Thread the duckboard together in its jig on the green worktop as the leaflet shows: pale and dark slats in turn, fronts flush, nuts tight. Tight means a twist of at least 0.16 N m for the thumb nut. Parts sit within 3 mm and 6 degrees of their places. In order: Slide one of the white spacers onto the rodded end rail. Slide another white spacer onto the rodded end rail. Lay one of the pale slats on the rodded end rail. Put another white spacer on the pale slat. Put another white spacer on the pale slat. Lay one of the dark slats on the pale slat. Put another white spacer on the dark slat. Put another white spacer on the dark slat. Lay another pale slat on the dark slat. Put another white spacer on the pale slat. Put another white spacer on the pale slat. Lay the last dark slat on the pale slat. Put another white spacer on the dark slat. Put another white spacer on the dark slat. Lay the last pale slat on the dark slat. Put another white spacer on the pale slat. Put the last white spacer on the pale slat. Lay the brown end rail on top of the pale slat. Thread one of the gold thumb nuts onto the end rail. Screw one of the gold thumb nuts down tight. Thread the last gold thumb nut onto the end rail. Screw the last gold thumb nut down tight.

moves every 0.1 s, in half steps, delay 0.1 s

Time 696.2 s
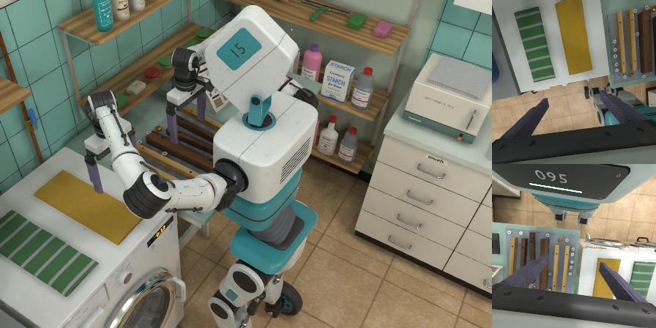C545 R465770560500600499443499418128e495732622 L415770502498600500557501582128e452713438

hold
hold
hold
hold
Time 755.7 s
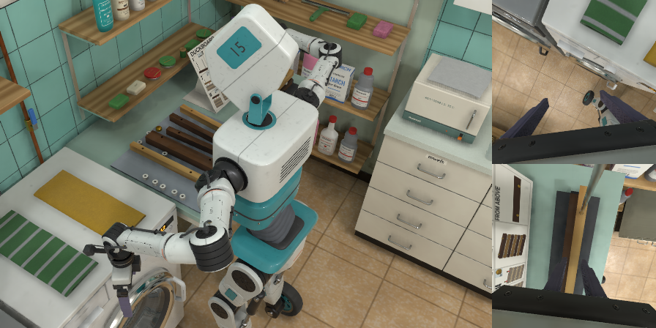C545 R543835717501600500585499448036e588759656 L428831443499600498492502600128e489731415

hold
R504482495
R509460488500498500500
R513436482500496500500
R517420477500496500500
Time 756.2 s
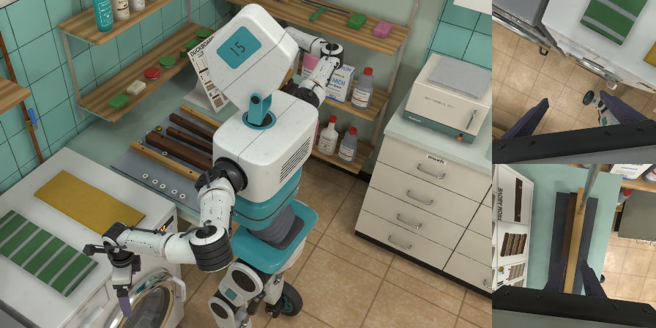C545 R544831716501600500586499449036e590759655 L427831443499600498492502600128e489731415

R519414473500496500500
R519416473499496498500
R517420472497494499500
R509428467497490499500
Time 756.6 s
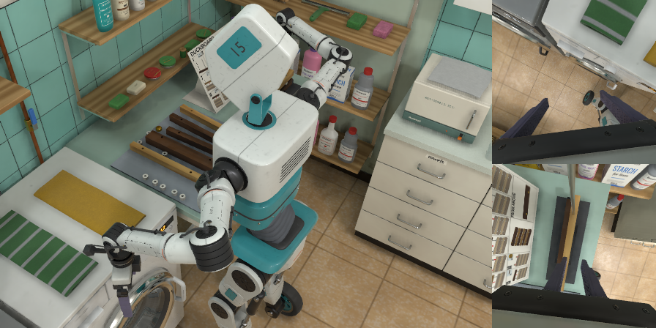C545 R547815711501600501587500451036e596760652 L428831443499600498492502600128e489731415

R499450457499482498500
R489472447501474497500
R481490437501470497500
R477498433502468499500
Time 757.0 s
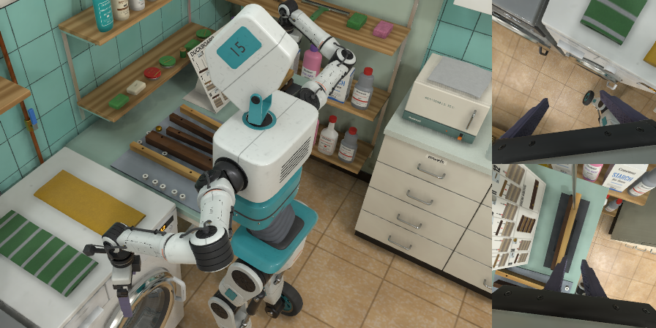C545 R548801701502600501593499463036e599761650 L428831443499600498492502600128e489731415

R475500429502466499500
R472498429500464500500
R470500430500466500500
R469504432502466499500e503510496
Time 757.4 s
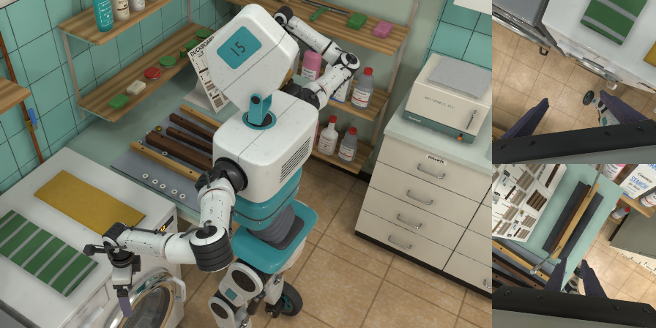C545 R542801686502600504599499488036e602764648 L428831443499600498492502600128e489731415

R465508441503466501500
R459512452504466503500
R457516460505466502500
R455520463505466502500
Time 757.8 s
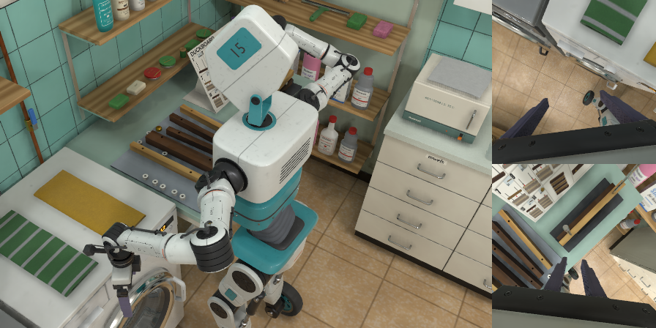C545 R535802674501600507599499511036e602765648 L428831443499600498492502600128e489731415

R454520466506468503500
R454520466507468505500
R452518467507466505500
R449518466507466505500
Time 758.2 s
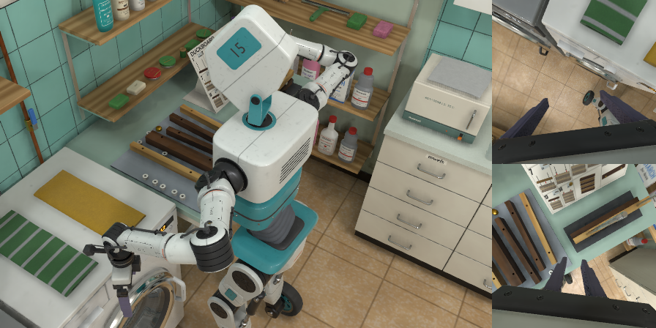C545 R523806665496599514592498539036e600762650 L428831443499600498492502600128e489731415

R448520465506466506500
R448520465506468506500
R450518464506468506500
R450518464506466506500e479482512
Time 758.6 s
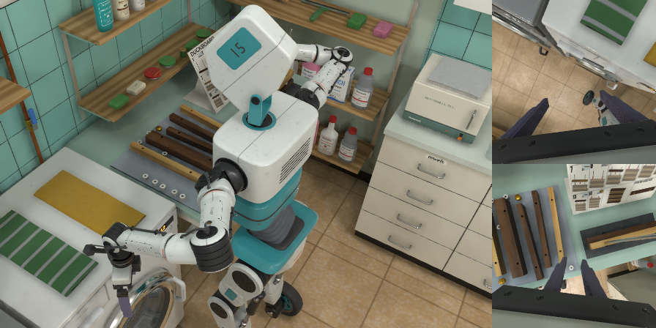C545 R512811657489598517579498561036e595760653 L428831443499600498492502600128e489731415

R449520469506466506500
R445520471505466509492
R443522472503466510500e471484509
R442522473503468510500
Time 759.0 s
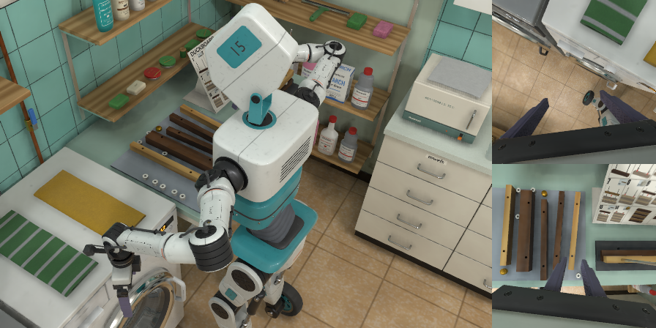C545 R501815649480596518561498579036e589756656 L428831443499600498492502600128e489730415

R440520474505468509500
R440524469504466507500
R439522465502466508500
R440520462500466509500
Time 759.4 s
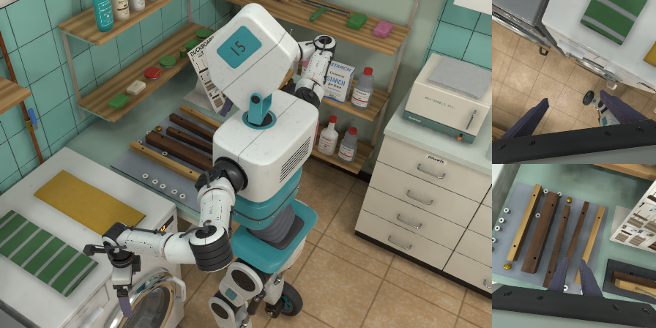C545 R488820642471595514539498592028e580752659 L428831443499600498492502600128e489730415

R441518460501466511500e454490507
R442520457501468511500
R446522452500468509500
R450522447499466510500
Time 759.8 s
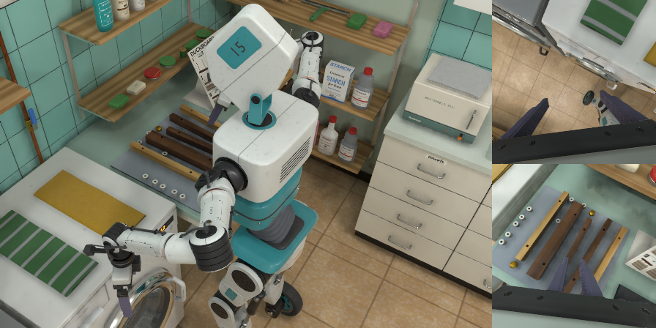C545 R475825633462592507515499599028e569750661 L428831443499600498492502600128e489731415

R451522445499466510500
R454522441499466510500e448502501
R458522436499466510500
R461522434499468510500
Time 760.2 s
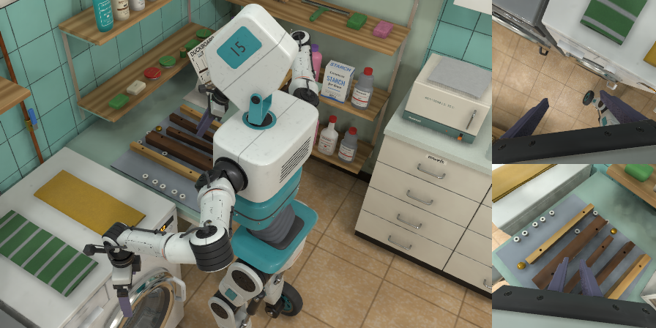C545 R464830621456590495489499599028e557751662 L428831443499600498492502600128e489731415

R467520432498468508500
R470518430496466509500
R474518428496466509500e453510494
R477520426495466507500
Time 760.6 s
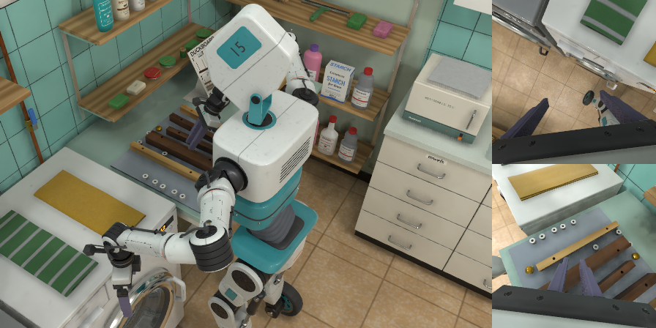C545 R457834606453586482464499593028e546754662 L427831443499600498492502600128e489731415

R481520424495468507500
R486520421495468507500
R489520419493466508500e450514484
R494520419492466507500
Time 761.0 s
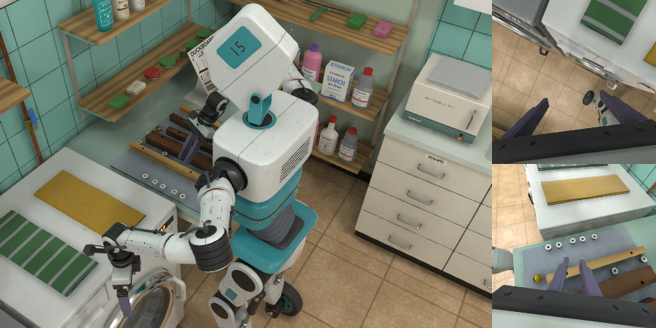C545 R453839589455583468442500581028e534757659 L428831443499600498492502600128e489730415

R498518421494468506500
R503518423494468506500
R506520428494470506500
R509524438493474504500
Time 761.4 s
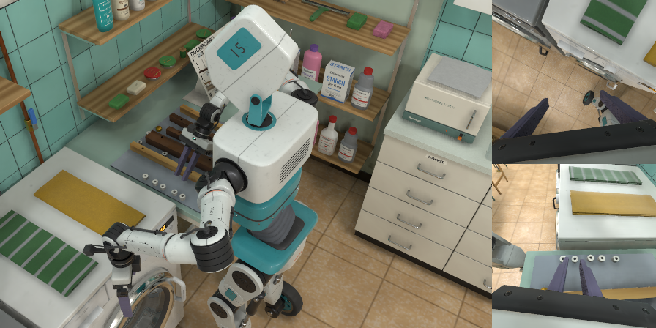C545 R452843573460580455425500566028e523761655 L428831443499600498492502600128e490731415

R510534460495482503500e476524486
R507540480497490502500
R503536494
R500526500
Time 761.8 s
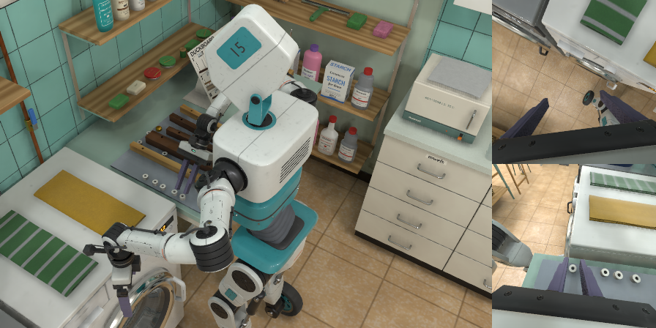C545 R454850562467577445415500552028e518766652 L428831443499600498492502600128e489731415

hold
hold
R499500503
hold
hold
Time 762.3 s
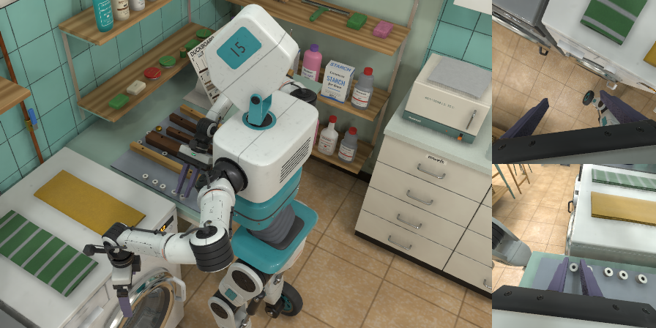C545 R454854562467577445414500552028e517769652 L428831443499600498492502600128e489731415

hold
R499504498501500502500
R499508498
R499510498
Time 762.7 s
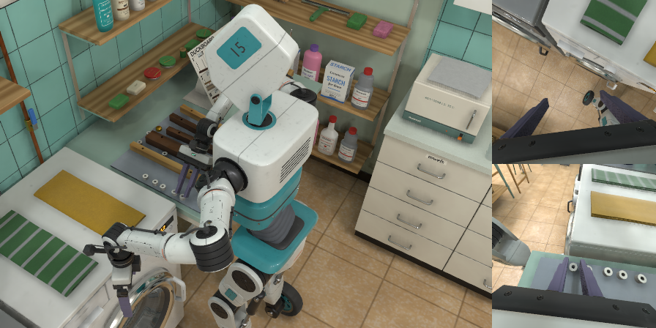C545 R454854562466577445414500552028e517769652 L428831443499600498492502600128e489731415

R498512501
R500512500
R500512500
R500510500
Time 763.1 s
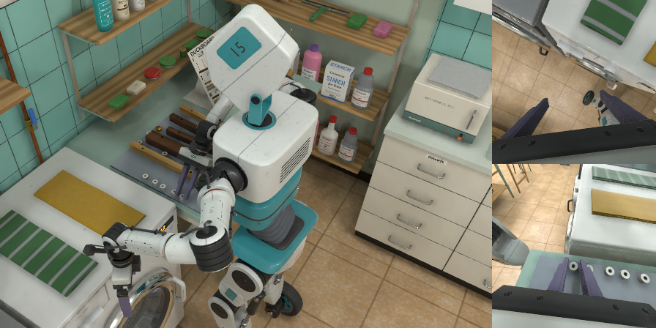C545 R454856562466577445415500552028e517771651 L428831443499600498492502600128e489731415

R500508500
R498506501
hold
hold
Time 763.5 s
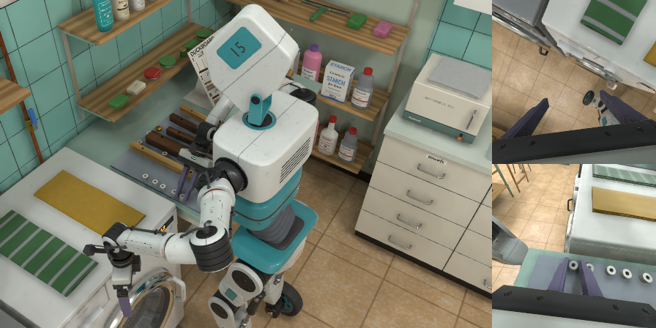C545 R454858562466577445415500552028e517772651 L428831443499600498492502600128e489731415

hold
R502498499500500500473
hold
R500500500
hold
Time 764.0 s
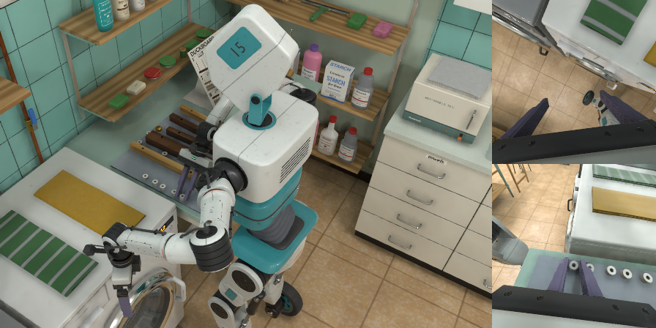C545 R454858562466577445415500552027e517772651 L428831443499600498492502600128e489731415

hold
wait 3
R500482500
R500462500
R498442508500504500500e510458510
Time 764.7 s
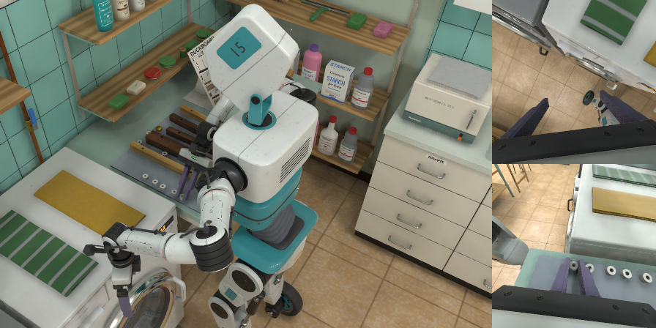C545 R454857562466576445415500552021e517771651 L427831443499600498492502600128e489731415

R498432522500508500500
R496436543500512500500
R496448564500518500500
R498454574500522500500
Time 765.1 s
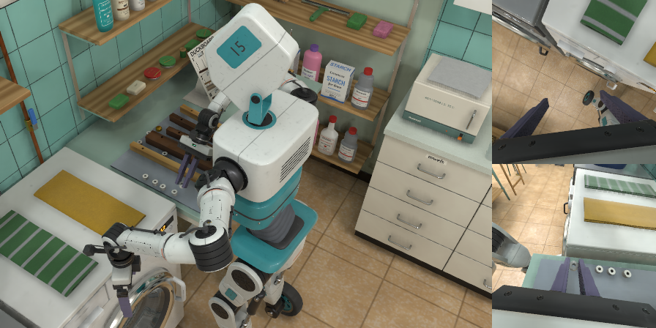C545 R454845566464577447417499556021e522762655 L427831443499600498492502600128e489730415

R500456578500524500500
R503456576500524500500e565470519
R507456574500524500500
R511456574499526498500
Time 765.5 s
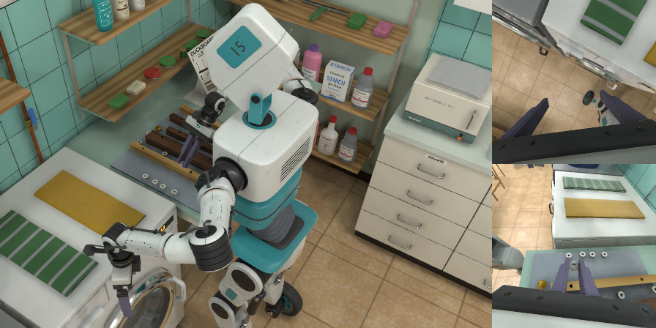C545 R453834582455576454428499569021e537756660 L428831443499600498492502600128e489730415

R514454575499526498500
R517454575502524499500
R518456574502524499500
R522456572500524500500
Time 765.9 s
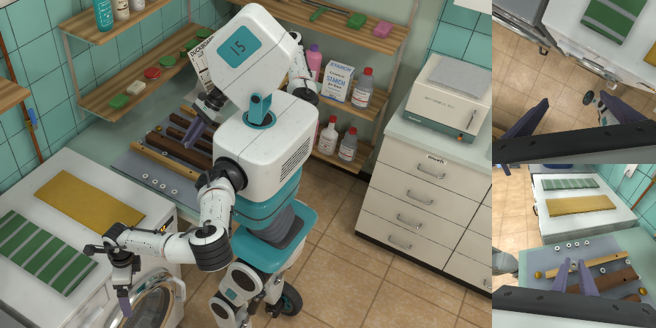C545 R456824598447576463442500582021e554752662 L428831443499600498492502600128e489730415

R526456572500524500500
R530456570500526500500
R533456568500526500500
R537454566502526499500
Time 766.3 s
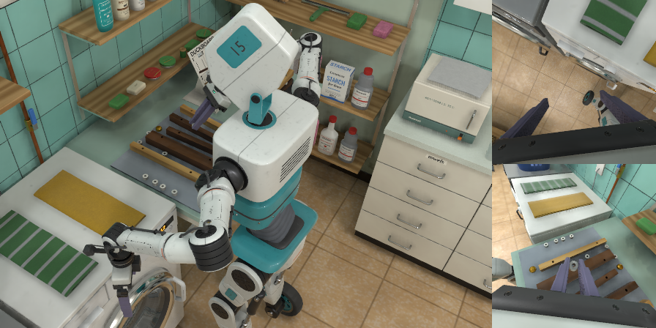C545 R462813616440576475461500592021e571752661 L428831443499600498492502600128e489730415

R538452564502526499500
R539454563500526500500
R546456562499526498500
R549456560499526498500
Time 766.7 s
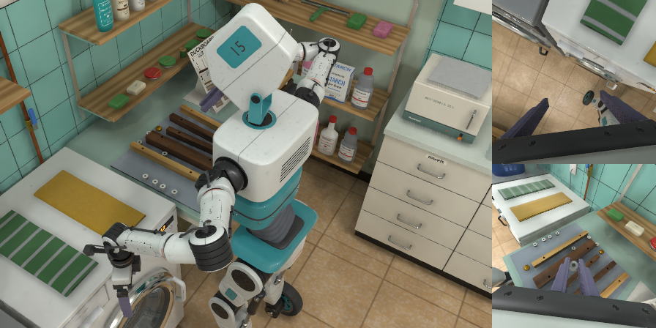C545 R470803630436576488480499598021e586755657 L428831443499600498492502600128e489730415

R552454556500526500500
R552452553502526499500
R555452550501526497500e534528479
R557452549499526498500
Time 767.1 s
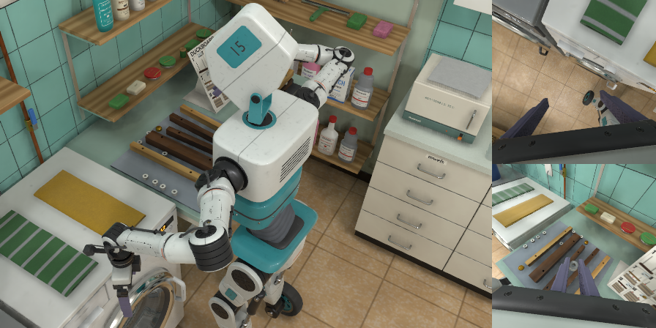C545 R482792643435576501500499600021e598760651 L428831443499600498492502600128e489730415

R560450547500528500500
R564448542502528499500
R564450538502528499500e515522485
R565452535499528498500
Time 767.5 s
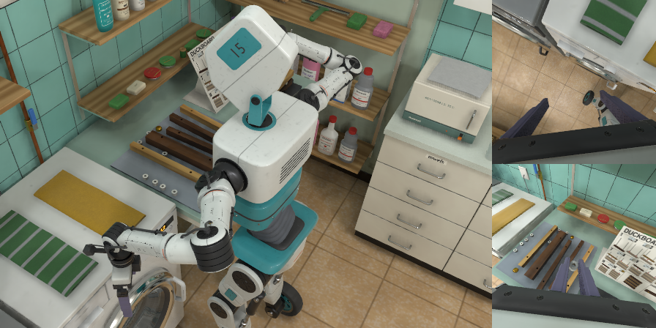C545 R495781653437576514521499598021e605766646 L428831443499600498492502600128e490731415

R564454533499528498500
R561460539499528498500
R553468551502530499500
R545484564502532499500
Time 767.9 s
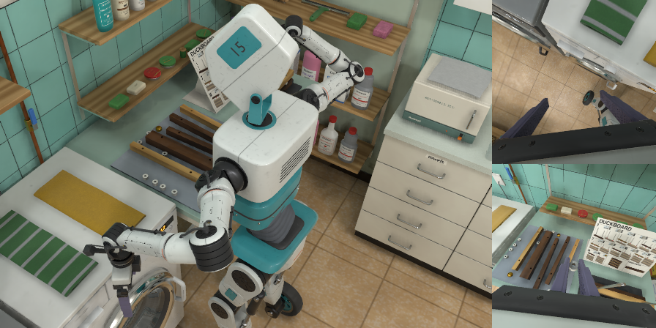C545 R509771661441576526541500591021e607770644 L428831443499600498492502600128e489731415

R538496573502534499500e500506500
R536500578500534500500
R536500578500534500500
R537504571502532499500
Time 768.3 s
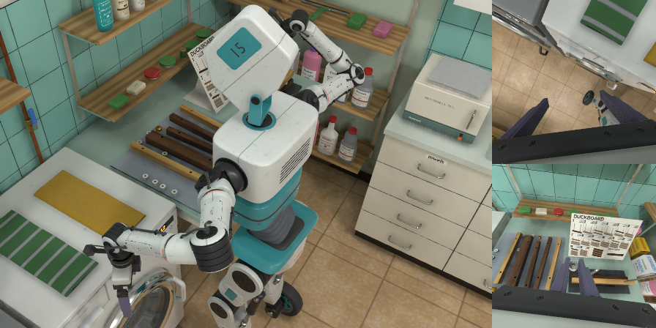C545 R518769676449576540562500578021e608771643 L428831443499600498492502600128e489731415

R537508562502528499500
R527516545502520499500
R515522526500512500500
R507522512
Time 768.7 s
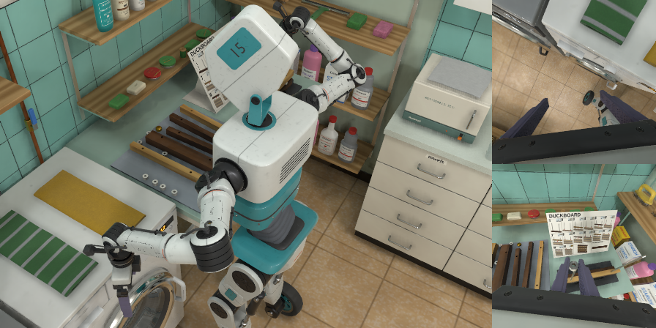C545 R525771689459577549577500564021e609771642 L428831443499600498492502600128e489731415

R502516503e502512495
hold
hold
hold
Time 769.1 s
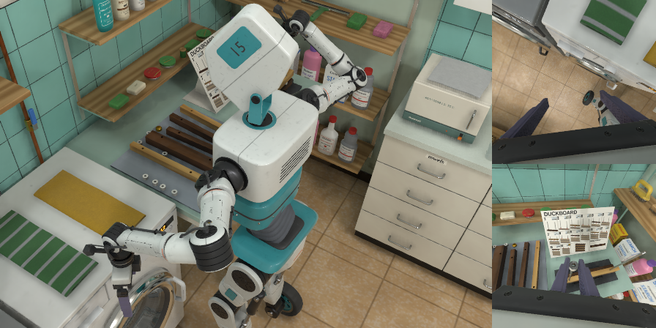C545 R526775691460577550578500563021e610773641 L428831443499600498492502600128e489730415

R500500500
hold
R498502501
R497504502
R497508502502500499500
R498510501
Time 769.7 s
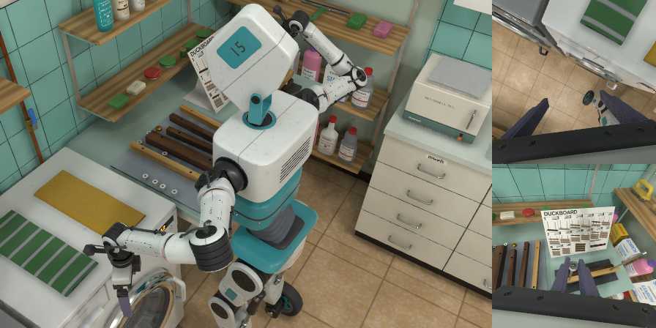C545 R526775691460577550578500563021e610773641 L428831443499600498492502600128e489731415

R500510500
R500508500
R500508500
R500510500
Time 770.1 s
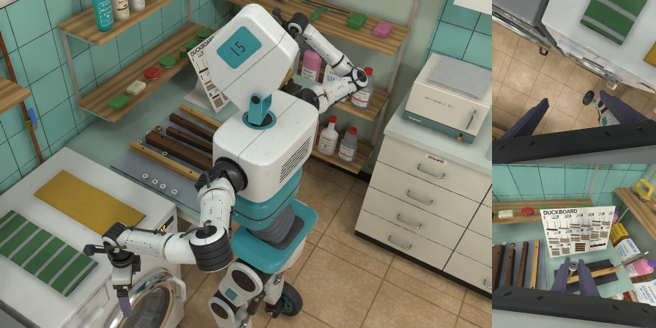C545 R526777691460576551578499563021e610774640 L428831443499600498492502600128e489731415

R500512500
R500512500
R500510500
R500510500
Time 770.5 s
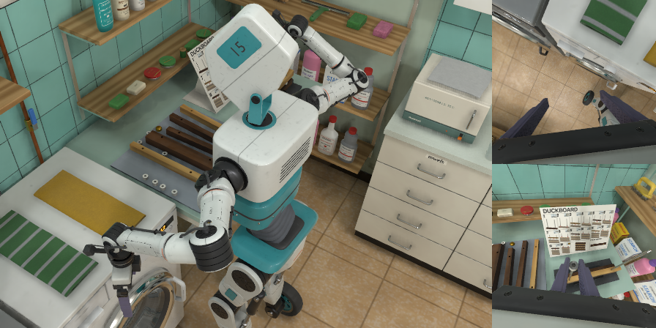C545 R526780691460576551578499563021e611775639 L428831443499600498492502600128e489731415

R498512501
R498512501
R500508500
R500504500
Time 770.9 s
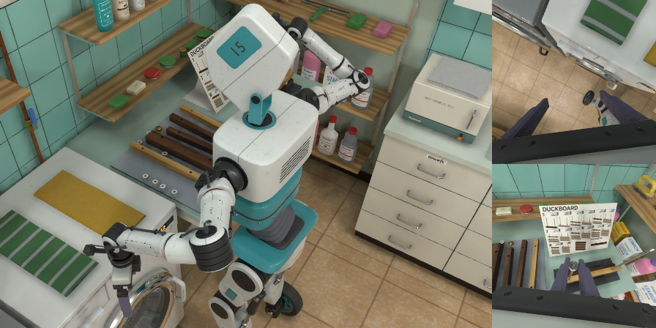C545 R526782691460576551578499563021e612775638 L428831443499600498492502600128e489731415

hold
hold
hold
R500508500
R500520500498500501500
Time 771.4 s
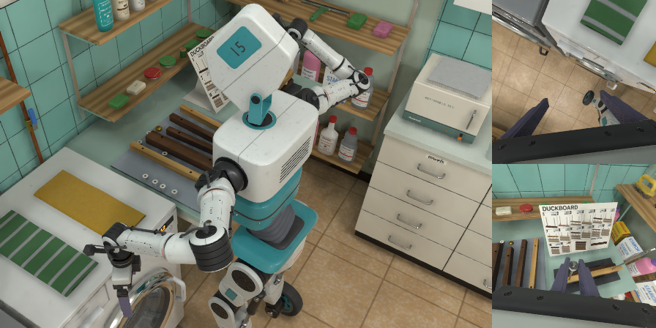C545 R526783691460576551578499563021e612775638 L428831443499600498492502600128e489731415

R500534500
R500546500
R500554500
R500554500
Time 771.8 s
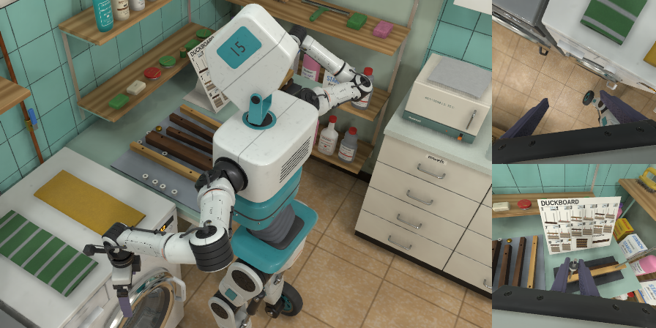C545 R526791691460577550578500563021e614777635 L428831443499600498492502600128e489731415

R499554498
R500554500
R500554500
R500554500
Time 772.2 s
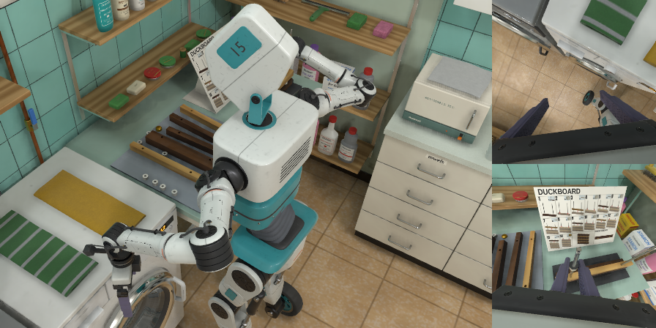C545 R526803691460577550578500562021e618779630 L428831443499600498492502600128e489731415

R500552500
R499552498
R499554498
R500554500
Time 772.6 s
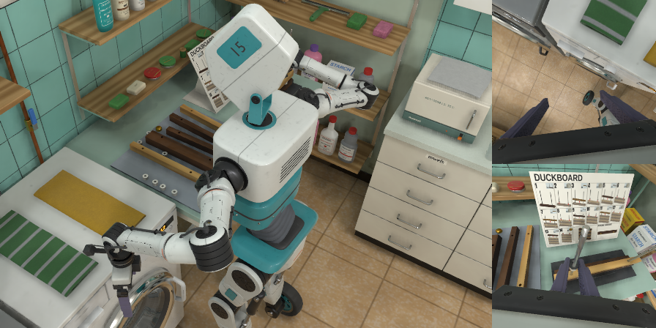C545 R526813691460577550578500563021e620780626 L428831443499600498492502600128e489731415

R500554500
R500552500
R500552500
R500554500
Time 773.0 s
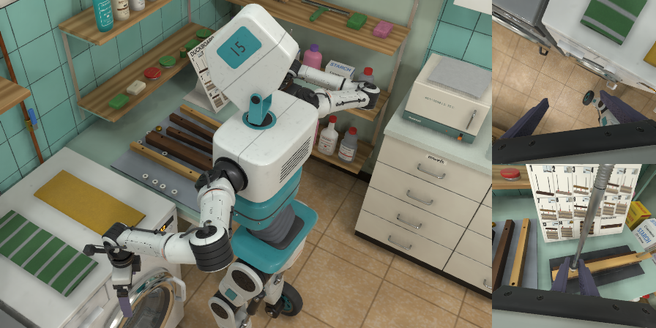C545 R526827691460577550578500563021e621779624 L428831443499600498492502600128e489731415

R500546500
R499534498
R500522500
hold
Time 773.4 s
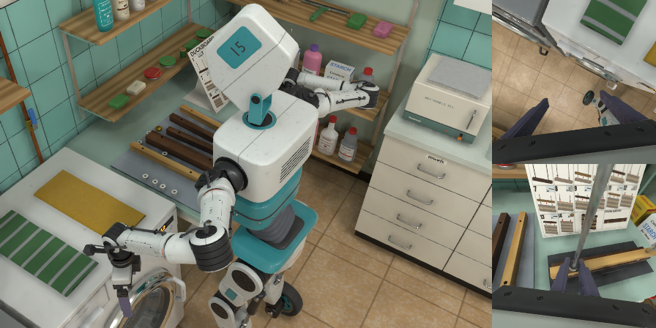C545 R526836691460577550578500563021e621779625 L428831443499600498492502600128e489731415

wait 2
R500500500
R500502500500500500515
R500502500500500500513
hold
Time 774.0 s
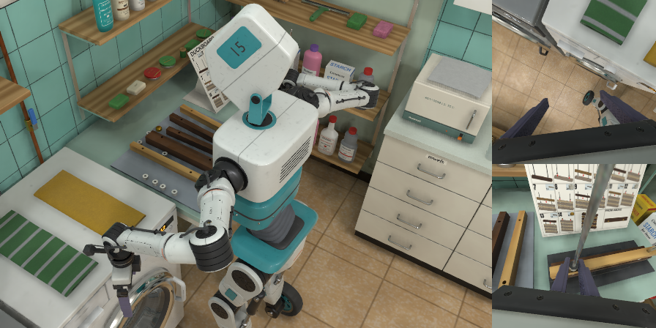C545 R526837691460577550578500563021e621779625 L428831443499600498492502600128e489731415

hold
hold
hold
R500498500
R503494494e504508491
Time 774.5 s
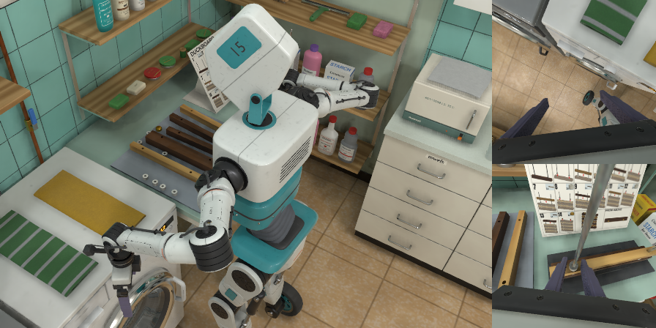C545 R526837691460577550578500563034e621779625 L428831443499600498492502600128e489731415

R511490487
R518482479
R521478472
R523476471
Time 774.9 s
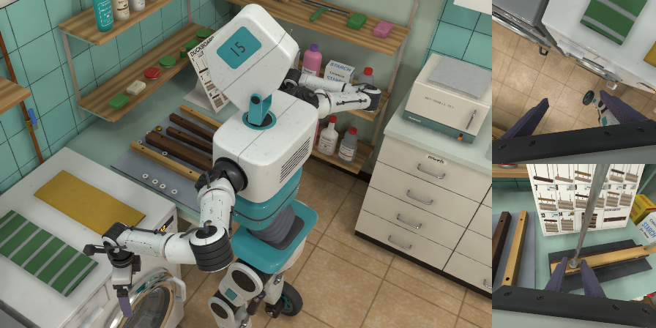C545 R528834688460577550578500563034e623780621 L428831443499600498492502600128e489731415

R524478473
R520482478
R514490483e508506477
hold
